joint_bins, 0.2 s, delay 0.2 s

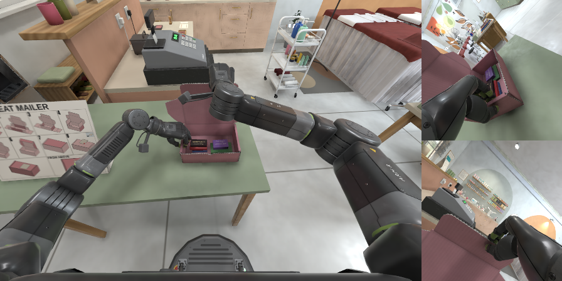R joints 73 21 -73 105 0 -81 73, 595 -14 295, 66 1 -75, 75 3 66, 0, tips 15 38 124, 21 51 126, 4 52 124, -13 52 123, -28 51 109. L joints 41 34 -40 91 79 -67 -53, 494 121 70, 16 -11 -98, -15 98 -14, 5, tips 15 -34 124, 22 -52 125, 4 -55 125, -12 -58 121, -28 -55 110. Torso joints 319. Base. Head 0 49. Camera 80 1 605, 63 0 -77, 0 -100 0

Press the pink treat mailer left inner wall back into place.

127 128 127 129 124 127 129 0 128 128 128 128 127 127 128 128 128 128 127 128 129 128 127 128 128 128 128 128 128 128 0 128 128 128 128 128 128 128 128 128 128 128 128 128 128 128 128 128 128 128 128 128
